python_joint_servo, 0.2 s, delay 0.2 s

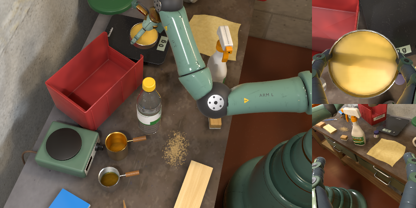R joints 60 34 -8 111 113 -90 76, 355 -93 299, 2 94 -34, 99 -5 -9, 83, tips 0 -50 96, 0 49 97. L joints 64 64 -23 83 54 -101 115, 449 451 180, 41 21 -89, 45 -89 0, 66, tips 0 39 97, 0 -38 97. Torso joints 377. Camera -176 768 949, 45 -27 -85, -49 -87 1
right.servo_j([1.056, 0.602, -0.133, 1.931, 1.975, -1.579, 1.332])
right.gripper.move(0.083)
right.move_thumb(0.000, -0.050, 0.096)
right.move_index(0.000, 0.049, 0.097)
left.servo_j([1.113, 1.111, -0.402, 1.450, 0.946, -1.762, 2.014])
left.gripper.move(0.066)
left.move_thumb(0.000, 0.039, 0.097)
left.move_index(0.000, -0.038, 0.097)
torso.move(0.377)

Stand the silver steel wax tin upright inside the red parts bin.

left.servo_j([1.308, 0.985, -0.495, 1.129, 0.695, -1.740, 2.094])
left.gripper.move(0.051)
left.move_thumb(0.000, 0.021, 0.097)
left.move_index(0.000, -0.008, 0.094)
